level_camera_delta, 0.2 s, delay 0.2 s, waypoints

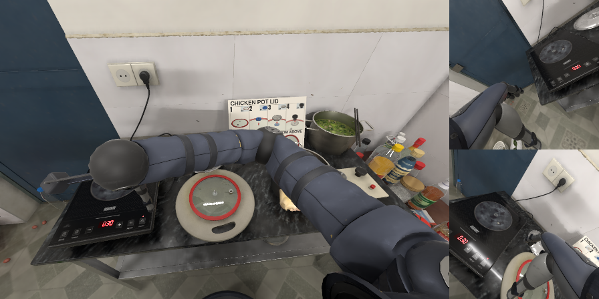R -196 377 257, 0 100 0, -31 0 95, 96, tips 15 -12 123, 24 105 124, 6 106 125, -10 40 66, -22 39 60. L -524 365 51, 0 100 0, 31 0 -95, 96, tips 15 12 123, 21 -106 124, 4 -106 125, -13 -107 122, -28 -104 102. Base. Head -18 43. Camera 578, 0 68 73, 100 0 0

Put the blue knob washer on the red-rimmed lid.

R502505501495502502500t500500500i499500500m500500500r500500500l500500500 L500500501 B500500500
